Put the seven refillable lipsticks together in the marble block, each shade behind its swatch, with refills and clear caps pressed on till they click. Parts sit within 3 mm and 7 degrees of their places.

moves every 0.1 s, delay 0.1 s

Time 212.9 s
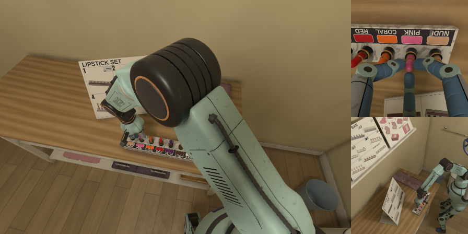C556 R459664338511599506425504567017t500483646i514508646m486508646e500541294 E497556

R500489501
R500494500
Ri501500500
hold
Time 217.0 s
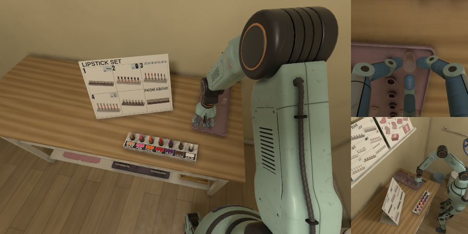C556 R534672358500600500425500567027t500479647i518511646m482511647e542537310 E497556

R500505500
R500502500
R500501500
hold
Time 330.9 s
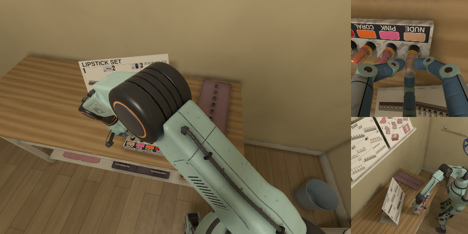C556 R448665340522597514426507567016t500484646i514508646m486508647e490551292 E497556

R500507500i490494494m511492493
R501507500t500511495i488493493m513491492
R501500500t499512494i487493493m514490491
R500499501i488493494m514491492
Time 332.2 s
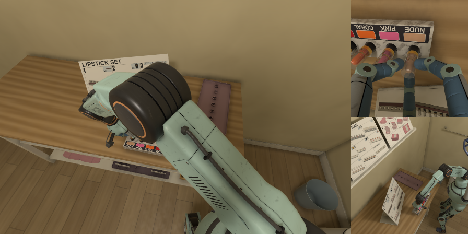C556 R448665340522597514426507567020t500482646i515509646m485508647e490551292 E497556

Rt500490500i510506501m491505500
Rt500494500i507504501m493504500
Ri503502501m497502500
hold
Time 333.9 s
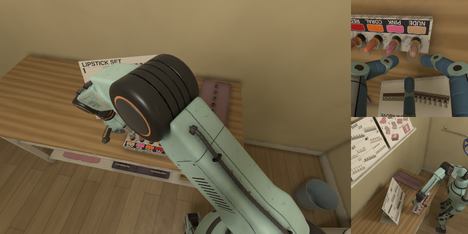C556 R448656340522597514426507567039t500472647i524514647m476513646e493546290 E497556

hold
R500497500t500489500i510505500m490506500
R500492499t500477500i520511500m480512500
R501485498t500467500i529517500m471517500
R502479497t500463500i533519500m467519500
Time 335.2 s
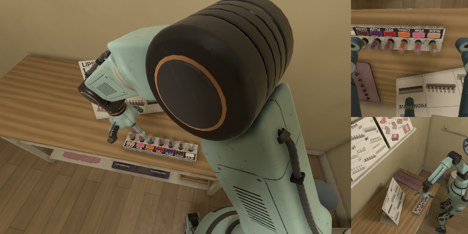C556 R462635328512599509425503566142t500417646i571541646m429541647e510524280 E497556

R529485478495501506500
R527486479496500505500
R523488483497500503500
R518491486497500503500
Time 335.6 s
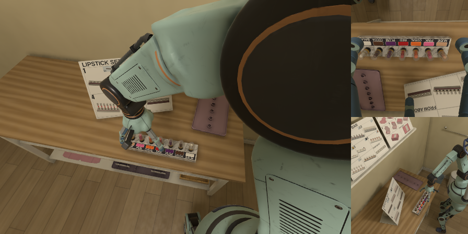C556 R474628318503600503425500566142t500418647i571541646m429541647e524514273 E497556

R513493490497500502500
R509495493498500501500
R505498496
R502499499
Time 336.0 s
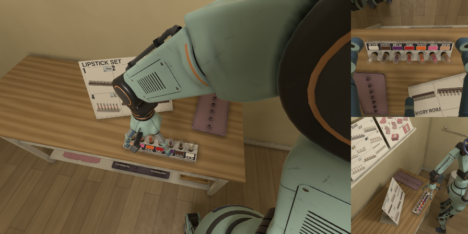C556 R479626314500600500425500566142t500418647i571541646m429541647e530510268 E497556

hold
hold
hold
hold
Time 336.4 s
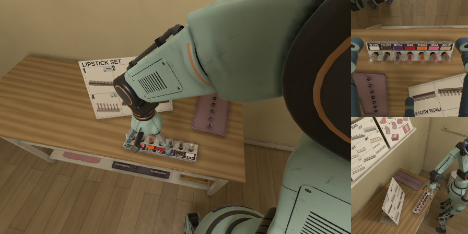C556 R479625314501600500425500566142t500418647i571541646m429541647e531510268 E497556

hold
hold
hold
hold
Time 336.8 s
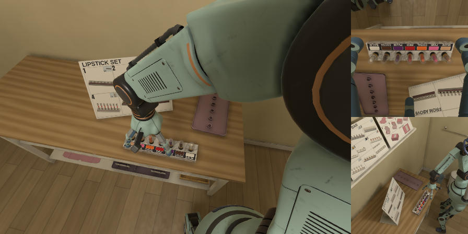C556 R479625314501600500425500566142t500418647i571541646m429541647e531510268 E497556

done
